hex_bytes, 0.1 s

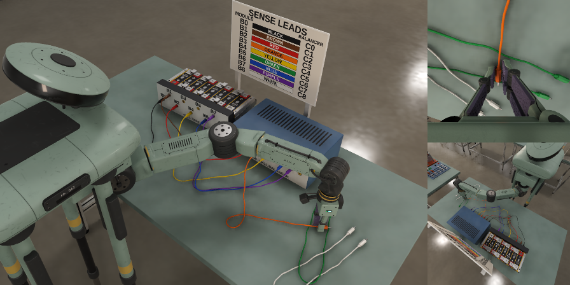R 353 1120 852, 0 100 0, 6 0 100, 13. Base. Camera 1138, 0 67 75, 100 0 0

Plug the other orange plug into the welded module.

800800800800800800FFF800800800
